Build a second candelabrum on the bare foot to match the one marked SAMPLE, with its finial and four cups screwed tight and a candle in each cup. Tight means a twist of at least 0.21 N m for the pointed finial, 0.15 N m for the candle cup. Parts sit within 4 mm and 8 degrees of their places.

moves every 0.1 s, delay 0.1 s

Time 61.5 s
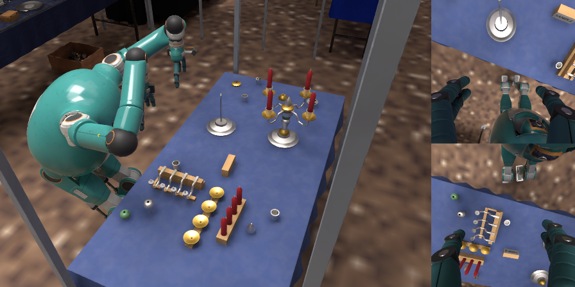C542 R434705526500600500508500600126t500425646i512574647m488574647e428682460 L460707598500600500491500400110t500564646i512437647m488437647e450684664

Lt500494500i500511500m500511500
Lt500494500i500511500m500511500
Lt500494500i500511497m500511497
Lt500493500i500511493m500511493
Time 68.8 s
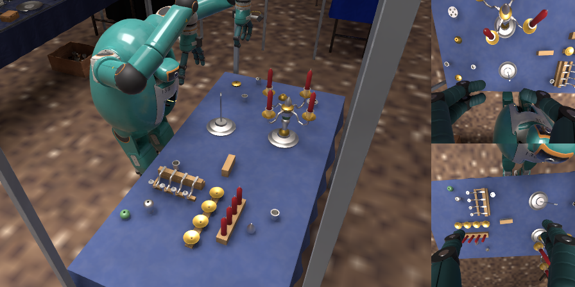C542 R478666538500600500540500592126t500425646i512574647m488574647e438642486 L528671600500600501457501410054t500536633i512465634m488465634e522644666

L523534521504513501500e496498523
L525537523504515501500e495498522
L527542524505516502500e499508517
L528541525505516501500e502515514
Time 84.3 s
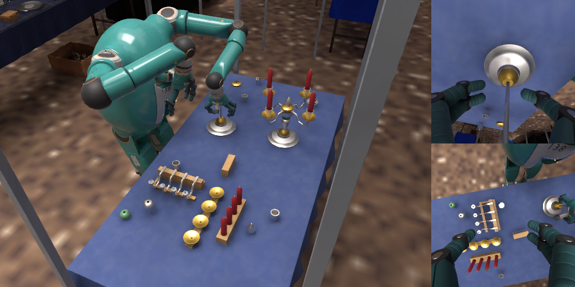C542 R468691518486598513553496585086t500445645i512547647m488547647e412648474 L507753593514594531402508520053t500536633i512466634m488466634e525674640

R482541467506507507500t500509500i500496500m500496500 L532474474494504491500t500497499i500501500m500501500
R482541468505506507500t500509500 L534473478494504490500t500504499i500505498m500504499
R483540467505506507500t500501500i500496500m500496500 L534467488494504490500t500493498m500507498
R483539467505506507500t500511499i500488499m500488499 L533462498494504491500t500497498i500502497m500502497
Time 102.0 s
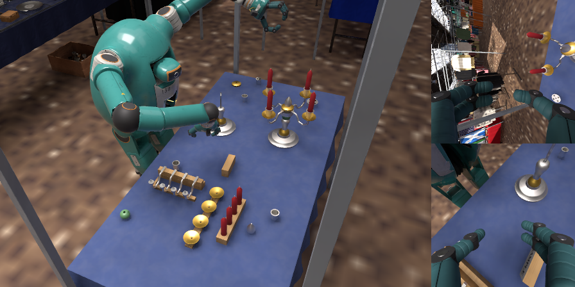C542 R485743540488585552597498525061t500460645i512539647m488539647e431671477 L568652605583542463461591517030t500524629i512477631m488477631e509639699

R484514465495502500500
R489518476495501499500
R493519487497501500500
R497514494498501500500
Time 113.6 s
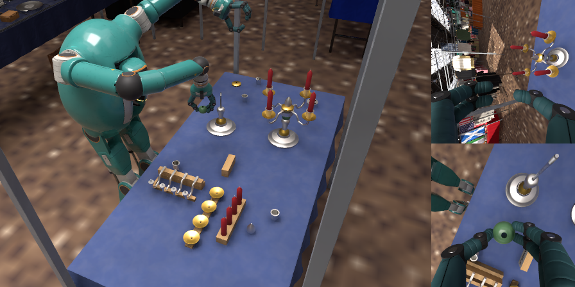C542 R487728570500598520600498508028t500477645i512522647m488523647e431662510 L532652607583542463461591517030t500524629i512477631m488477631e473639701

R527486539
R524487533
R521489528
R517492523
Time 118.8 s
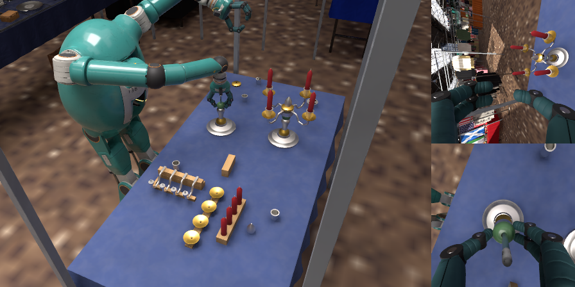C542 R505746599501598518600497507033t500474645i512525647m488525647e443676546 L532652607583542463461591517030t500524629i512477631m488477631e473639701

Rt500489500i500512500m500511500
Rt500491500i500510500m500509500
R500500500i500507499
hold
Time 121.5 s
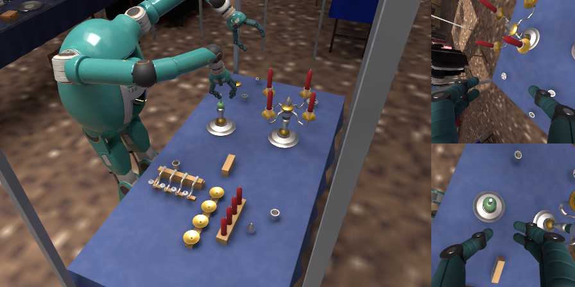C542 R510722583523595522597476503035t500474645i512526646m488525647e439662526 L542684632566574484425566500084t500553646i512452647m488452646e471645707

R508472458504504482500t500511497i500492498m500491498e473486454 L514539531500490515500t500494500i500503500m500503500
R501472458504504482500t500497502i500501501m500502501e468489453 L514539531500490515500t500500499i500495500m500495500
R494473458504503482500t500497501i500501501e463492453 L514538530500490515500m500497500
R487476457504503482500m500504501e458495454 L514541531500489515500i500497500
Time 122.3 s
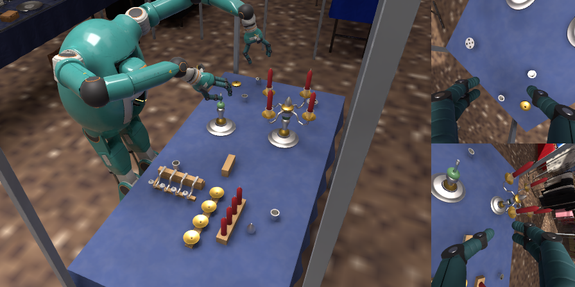C542 R507697546571564527569429488029t500476645i512523647m488523647e408654487 L553719659528596498407526473080t500549645i512452647m488453646e476655704

R478477461504503482500 L515539532500490514500
R472477464505504482500 L514536530500491513500
R467477467505504481500 L512531526500492512500
R464479470504503481500 L508522518500494508500
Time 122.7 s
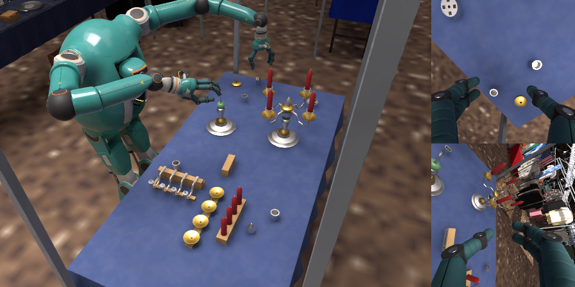C542 R497686530588541526546414479029t500476645i512523647m488523647e385658475 L558735672507600500409506460080t500549645i512452647m488453646e483665695

R463481471504503482500 L505514511500496505500
R469483476503503485500e453510497 L502506506
R475486481502502487500 L501502502
R478486484502501488500
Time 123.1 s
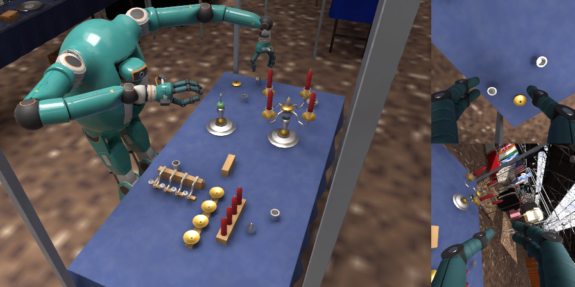C542 R482678518596517524523406473030t500476645i512523647m488523647e361663471 L560741676500600499410499456080t500549645i512452647m488453646e487672686

R479488483503502489500
R481490484503502490500
R482491484502502490500
R484491486502502491500
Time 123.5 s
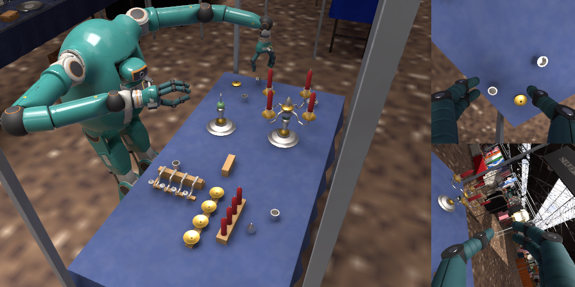C542 R473672512598501522508405469030t500476645i512523647m488523647e348670472 L560741676500600499410500456080t500549645i512452647m488453646e487672686

R487493489502502493500
R492495493501501495500
hold
hold
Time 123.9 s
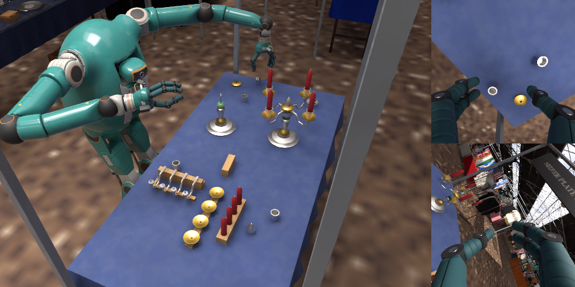C542 R468669507598492520498405468030t500476645i512523647m488523647e340679473 L560741676500600500410500456080t500549645i512452647m488453646e487672686

hold
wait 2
B501503497
B504508493
B506513489
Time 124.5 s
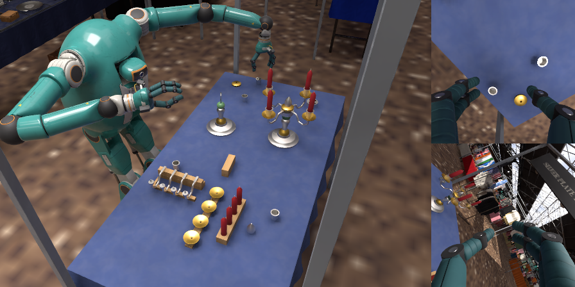C542 R468669507598491520498405467030t500476645i512523647m488523647e340680474 L560740676500600500410500456080t500549645i512452647m488453646e487672686

R502500502 B508517485
B510522481
B512526478
B513529474
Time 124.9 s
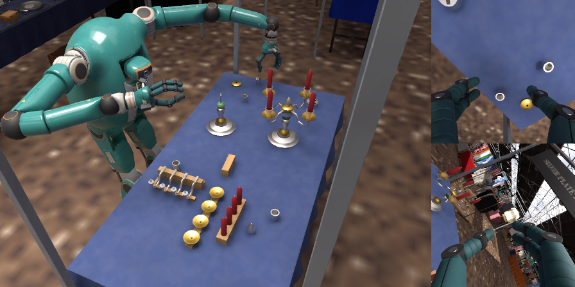C542 R470669509598491515497405468030t500476645i512523647m488523647e340680481 L569741673500600500408500460080t500549645i512452647m488453646e496672687

B515532472
B516534470
B517535469
B517536468
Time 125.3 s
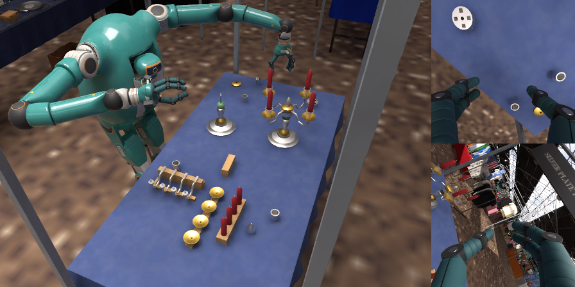C542 R473669512599491507494405468030t500476645i512523647m488523647e341680495 L585740667500600500405500468080t500549645i512452647m488453646e514672687

B517537467
B516535468
B516534469
B515532472
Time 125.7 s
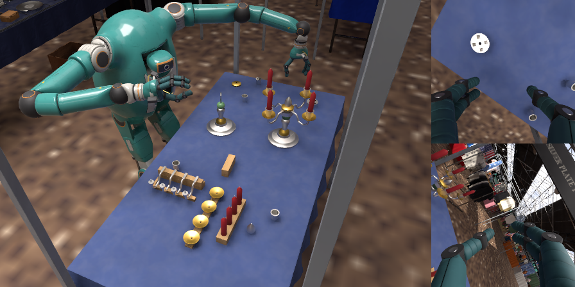C542 R476669515600491497491405469030t500476645i512523647m488523647e343680510 L603741658500600500403500477080t500549645i512452647m488453646e534672684

B514530474
B512527476
B510522480
B508518484
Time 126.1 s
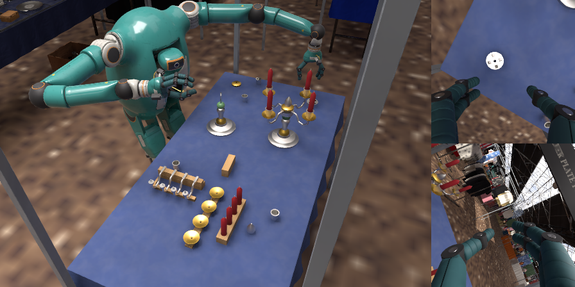C542 R479669517599492489489405470030t500476645i512523647m488523647e346680523 L618741650500600500401500485080t500549645i512452647m488453646e551672681

B506514488
B504510492
B502504496
hold
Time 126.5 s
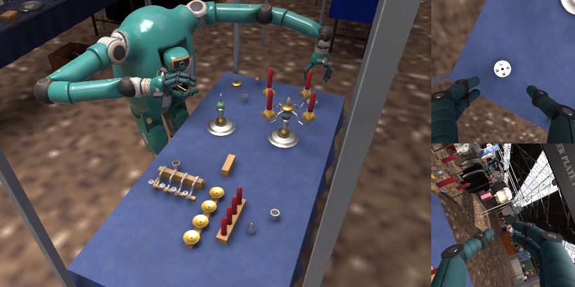C542 R481669517599491485487405470030t500476645i512523647m488523647e348680529 L624741645500600500401500489080t500549645i512452647m488453646e559672679

hold
hold
hold
hold
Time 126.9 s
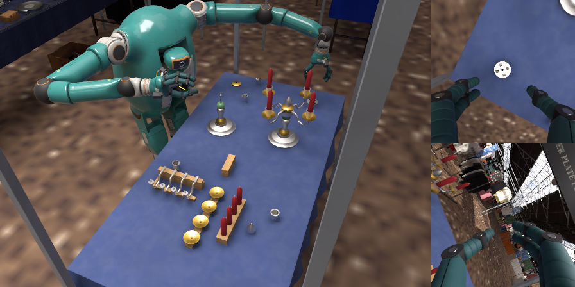C542 R480669517599491485487405470030t500476645i512523647m488523647e348680529 L624740644500600500401500489080t500549645i512452647m488453646e559672679

hold
hold
R500503499 L500504500
R502513498501500501500e502514498 L499515501501500501500e505510503
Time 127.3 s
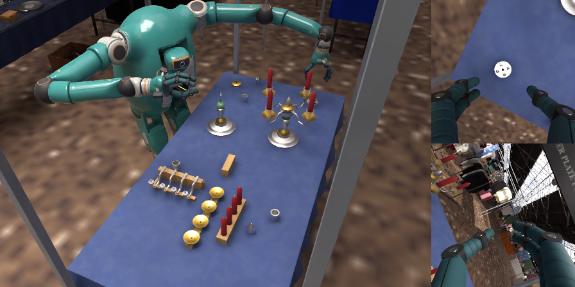C542 R480669517599491485487405470030t500476645i512523647m488523647e348680529 L624741645500600500401500489080t500549645i512452647m488453646e559672679

R504524497502500502500e503526496 L499526501502500502500e510519510
R503530498e503535496 L499532501e514526515
R501525500e501537498 L501525500500500500500e512523517
R498518502e500532499 L501517500e509520516
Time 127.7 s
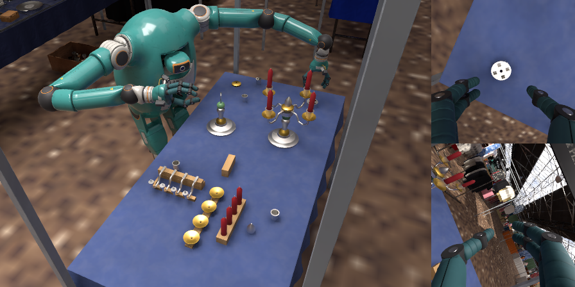C542 R482680516599494485490406468030t500476645i512523647m488523647e349690528 L624752645497600502401498489080t500549645i512452647m488453646e562680682

R498517502e500531499 L500516499e507522514
R499517502499500499500e501533500 L501515499499500499500e506524513
R499513501499500498500e501532500 L502512499498500499500e504522512
R498507501499500498500e501526499 L501506499498500499500e503519510
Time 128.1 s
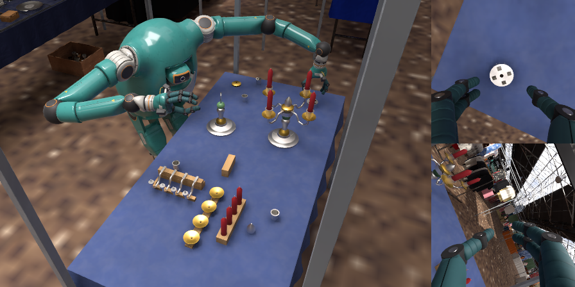C542 R481688517599494485489406469030t500476645i512523647m488523647e350704528 L624760645499600501401499489080t500549645i512452647m488453646e566690688

R498500502499500499500e501517499 L501499499e501513507
R499497501499500499500 L501496500
hold
R500502499 L499503500500500500500
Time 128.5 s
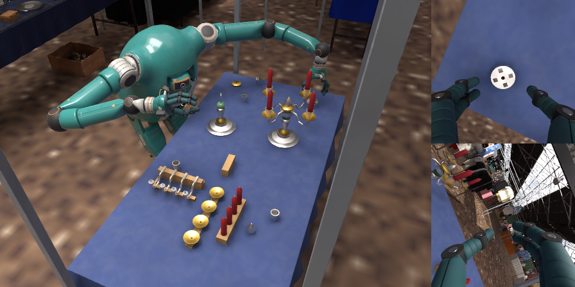C542 R481689517599491485487405470030t500476645i512523647m488523647e350711527 L625760645500600499401500489080t500549645i512452647m488453646e567696691

hold
L500502500
L500506500
L499512500
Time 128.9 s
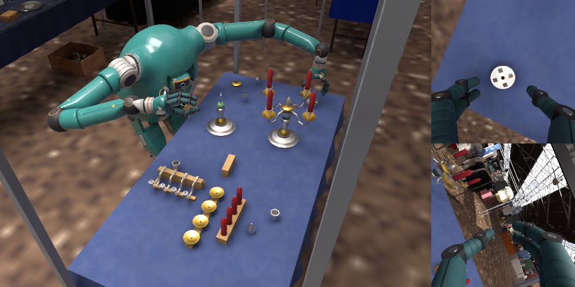C542 R481689517599491485487405470030t500476645i512523647m488523647e350712528 L624761645500600499401500489080t500549645i512452647m488453646e566695691

L499520499
L499526498
L499525499501499500500
L499520500
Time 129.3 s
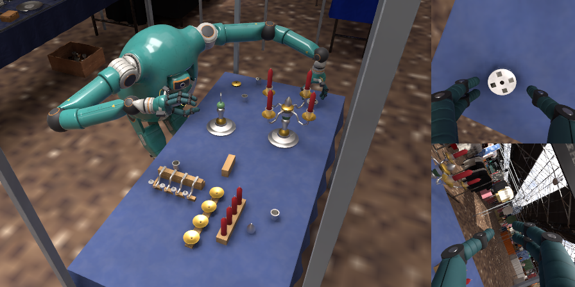C542 R480689517599491485487405470030t500476645i512523647m488523647e350712528 L624768644500600499401500489080t500549645i512452647m488453646e567699690

L500515500
L500512500
L500508500
L500504500
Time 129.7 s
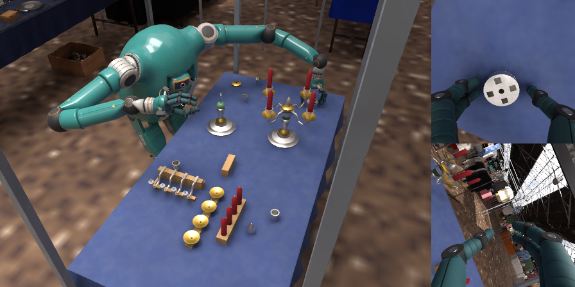C542 R481689517599491485487405470030t500476645i512523647m488523647e350712528 L624775644500600500401500488080t500549645i512452647m488453646e567702689

hold
L500501500t500495500i500504500m500505500
Lt500494500i500505500
Lm500505500
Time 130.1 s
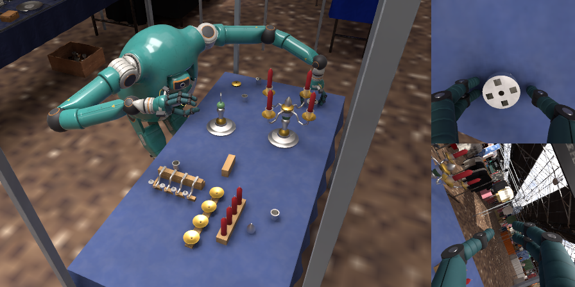C542 R480689517599491485487405470030t500476645i512523647m488523647e350712528 L624776644500600500401500488076t500547645i512453647m488454646e567702689

Li500505500m500505500
Lt500496500i500505500m500505500
Lt500495500i500505500m500505500
Lt500495500i500505500m500505500
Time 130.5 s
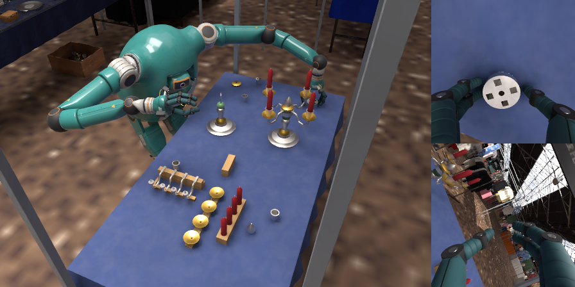C542 R481689517599491485487406470030t500476645i512523647m488523647e350712528 L624776644500600500401500488066t500542645i512457646m488460646e567702689

Lt500495500i500505500m500505500
Lt500495500i500505500m500505500
Lt500495500i500505500m500505500
Lt500495500i500505500m500499500
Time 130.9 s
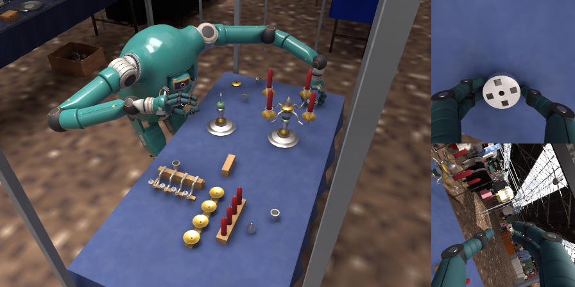C542 R481689517599491485487406470030t500476645i512523647m488523647e350712528 L624776644500600500401500488057t500536645i512461646m488464647e567702689

Lt500495500i500505500m500499500
Lt500501500i500505500
Lt500496500i500503500m500504500
Lt500486496i500511498m500513498
L500500500t500476493i500518496m500520496
L500499501t500474491i500521495m500521495
L500495501t500474491m500522495
L500490500i500521496
L501483499t500474492
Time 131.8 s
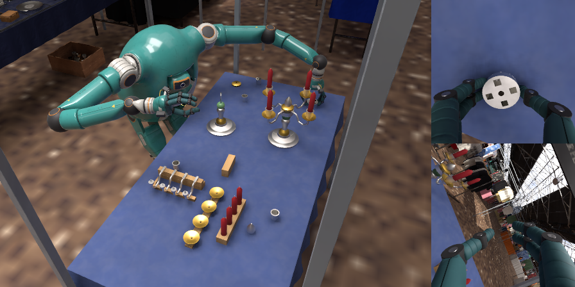C542 R481689517599491485487406470030t500476645i512523647m488523647e350712528 L624776644500600501401500488050t500532645i512465646m488465646e567702689

L501481500
L500484500
L500489500
L500494500
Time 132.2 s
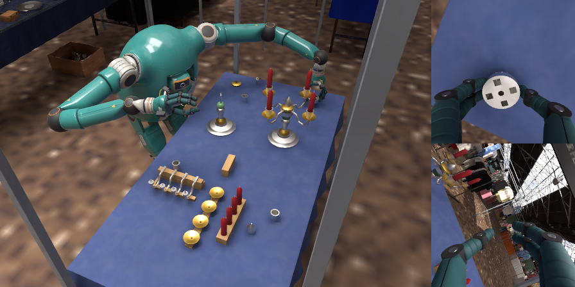C542 R481689517599491485487405470030t500476645i512523647m488523647e350712528 L624769644500600500401500488050t500532645i512465646m488465646e567699690

L500497500
hold
hold
R494503500 L496488499500498500500
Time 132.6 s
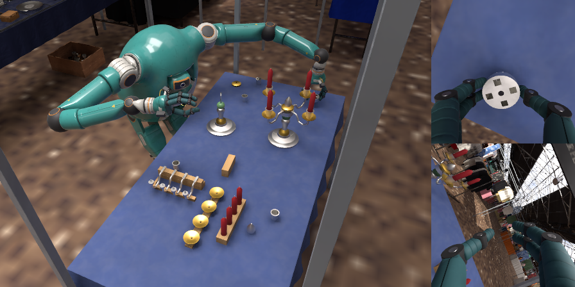C542 R481689517599491485487405470030t500476645i512523647m488523647e350712528 L624768644500600500401500488050t500532645i512465646m488465646e567699690

R486506501 L492476497500494500500
R472509502 L487463495500490500500
R462513502 L484456494500488500500
R456515501 L482453495500488500500
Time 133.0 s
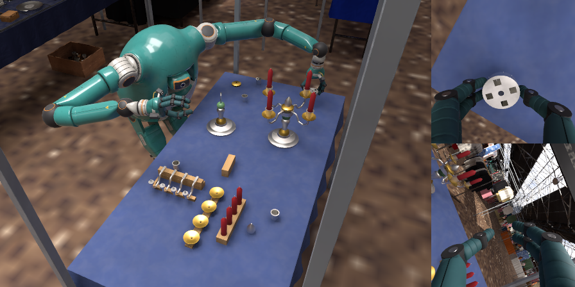C542 R472693517599491485487406470030t500476645i512523647m488523647e343711534 L620756642500600500403500478050t500532645i512465646m488465646e566694693

R455516500 L481454495500488500500
R456518500500500503500e470469545 L480452494500487500500
R455520501501500506500e475462545 L480448492500486500500
R457520501502500510500e482453541 L479446491500486501500
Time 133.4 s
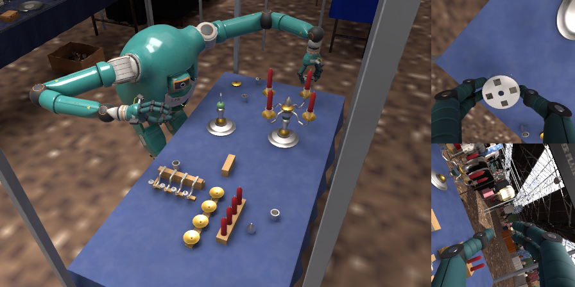C542 R453700518599494485490405470030t500476645i512523647m488523647e328701553 L612736640501600500409501459050t500532645i512465646m488465646e564686697

R461518501503500515500e490448535 L479447492500486501500
R465517502504500517500e495452531 L480449493500486500500
R467516503504500517500e496470530 L481451493500487500500
R467515502503500517500e495491529 L480454493500487501500e500484491
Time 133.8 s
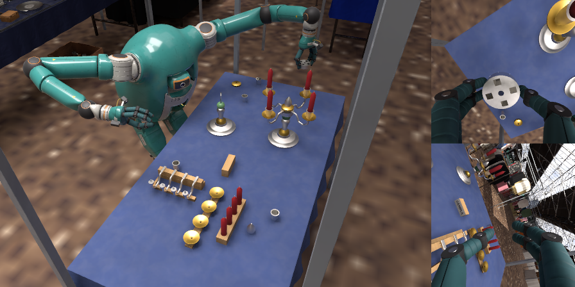C542 R436708519597516485510407466030t500476645i512523647m488523647e322680570 L603713637501600500419501441050t500532645i512465646m488465646e563679696

R464516501503501518500e494501529 L478452492500486501500e497478490
R463517501504501519500e496502525 L475454491500486500500e495474492
R463518500504501520500e498501519 L470462488501486500500e494473494
R464519500504500520500e499500515 L463475485501486500500e494476498
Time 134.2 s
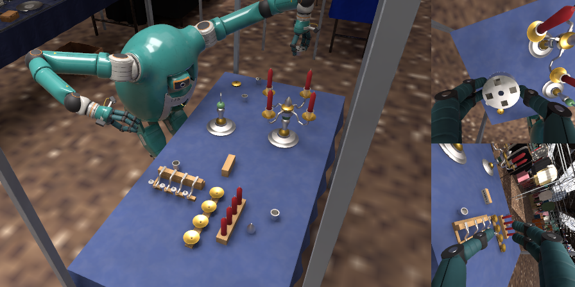C542 R420716519589543485535415461030t500476645i512523647m488523647e320678582 L593694633500600500433500425050t500532645i512465646m488465646e562670692

R464518501504500519500e499500512 L455487481500486500500e495484499
R464518502504501519500e499499510 L450496480500486500500e498492497
R464518502503501519500e500499507 L448498480500486500500e499494494
R465518501503500519500e500498503 L448500481500486501500e500494491
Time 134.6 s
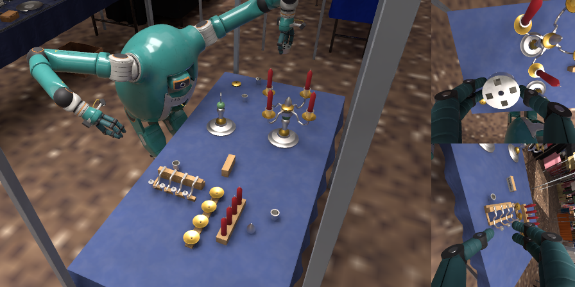C542 R404724520573567487557430457030t500476645i512523647m488523647e319679588 L573689625501600501450501413050t500532645i512465647m488465646e560663691

R465518500504500519500e501498500 L447501481500486501500e500493487
R465517500504501519500e501498498 L447500480499486500500e500491483
R465517500504501519500e500499497 L447499480500485500500e500490478
R465517501503500519500e500499496 L447499479500485501500e498488475
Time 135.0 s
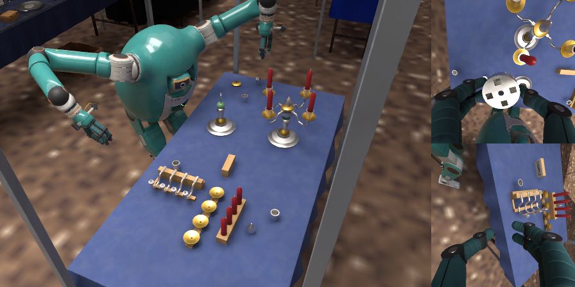C542 R388732520551585491573451453030t500476645i512523647m488523647e319679589 L550689616501600501470501405050t500532645i512465647m488465646e560659686

R467517502504500519500e500502495 L448503479500486501500e497488473
R466517501504500520500e499507493 L451510480500486501500e497490472
R466517500503500520500e499512492 L455519482499486501500e497493474
R468519501503501518500e498515494 L459527485499486501500
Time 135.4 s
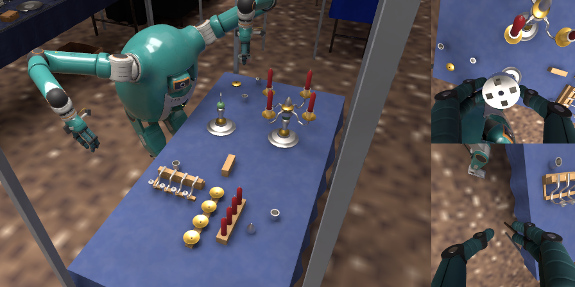C542 R372740520525597496584476451030t500476645i512523647m488523647e319680587 L529692608501600502492502400050t500532645i512465647m488465646e559654674

R470523503503501517500e498519494 L460534487500486501500
R476528507502501514500e498528499 L462536486500486500500
R487536511501500509500e499542505 L465536485500486500500e499508464
R495543515500500505500e500545512 L469532487500488501500
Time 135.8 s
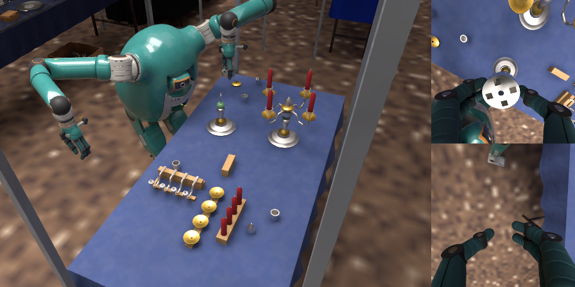C542 R360751522503600499586497449030t500476645i512523647m488523647e318689585 L512708601501600502513502401050t500532645i512465647m488465646e558652662

R500546518e503543517 L473526489499490501500
R503549520e505543522 L479520492499492500500
R504551520499501499500 L484515495500494500500
R505551519 L489508496500496500500
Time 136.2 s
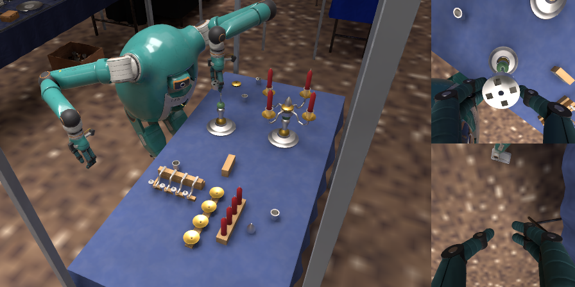C542 R360770529500600499586499449030t500476645i512523647m488523647e319709593 L502718597501600501526501403050t500532645i512465647m488465646e556655648

R506551520499500500500 L493504498
R506551520499500500500 L496502499
R505550520
R505549520498501499500 L499499500500499501500
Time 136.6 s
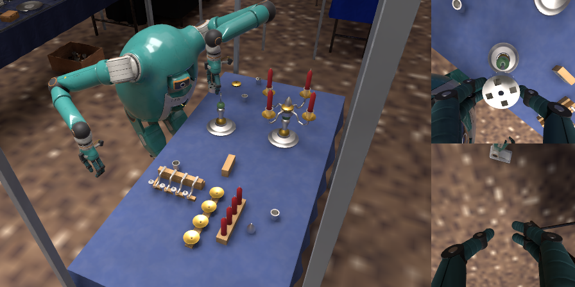C542 R362795539501600497586498449030t500476645i512523647m488523647e323721602 L498721596501600501529501404050t500532645i512465647m488465646e555655644

R504549519e514522520
R505550519e514521516 L500499500500500500500
R505550520499500500500e516521516
R506550521498500500500e518522517 L500499500
